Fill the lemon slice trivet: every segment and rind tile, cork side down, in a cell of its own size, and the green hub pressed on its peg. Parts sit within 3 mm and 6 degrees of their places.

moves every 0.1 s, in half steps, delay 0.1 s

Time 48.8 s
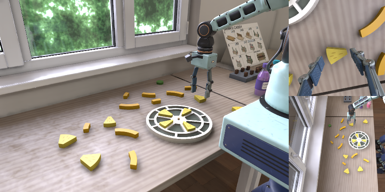C525 R566603490497600498441500581070e623495436

hold
R500510500
R500518502
R500520502
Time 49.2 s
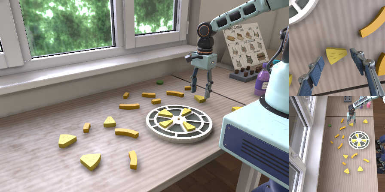C525 R566604490497600498441500581070e623495436

R500516500
R500508500
hold
R500500502500500500477
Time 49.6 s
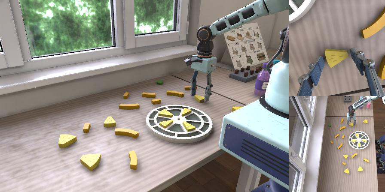C525 R566607490497600498441500581070e622497437

hold
hold
hold
hold
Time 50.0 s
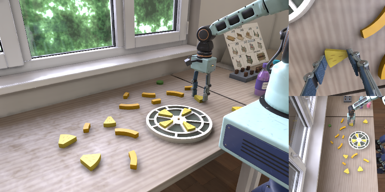C525 R566607490497600498441500581053e622497437

hold
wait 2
R500480500
R498460498
R496446489500496500500
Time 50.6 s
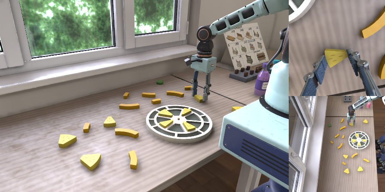C525 R566606490497600498441500581053e622497436

R493446476500492500500
R486458452500490500500
R476474429498488500500
R473488418498484500500
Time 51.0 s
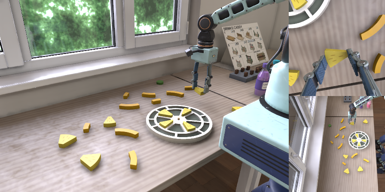C525 R564595484497600498437499578053e624488432

R471496416498482500500
R472502412498482500500
R472504412498482500500
R474504413498482502500
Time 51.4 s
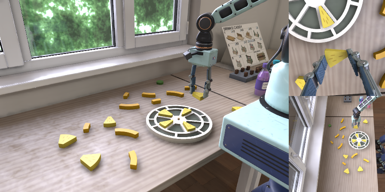C525 R558594466498600498428500569053e625482429

R472500412498482502500
R471500416500482500500
R469502416498482500500
R474504423498486500500
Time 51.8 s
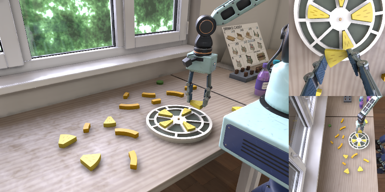C525 R552594447498600498419500559053e623477428

R476508431498490502500
R480520449498494502500
R487530466498496500500
R495532485
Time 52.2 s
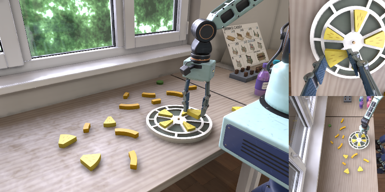C525 R546596432498600497414500552053e618476430

R499526496
R500514498
hold
R500500500
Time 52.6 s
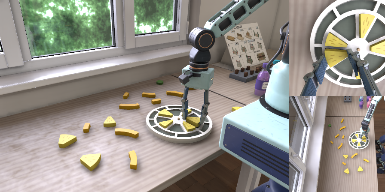C525 R546602430499600497414501551053e616480433

hold
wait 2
R502502502
hold
R502504502
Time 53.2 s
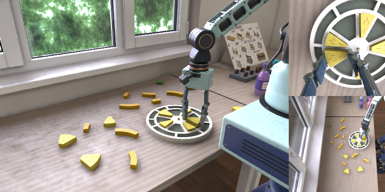C525 R546602430499600497414501551053e616480433

R502504500
R500506500
R500508500
R500508500
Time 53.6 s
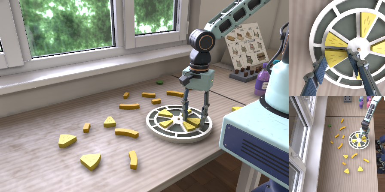C525 R546603430499600497414501551053e616480433

R500504500502498500500
hold
R500500500500500500500
hold
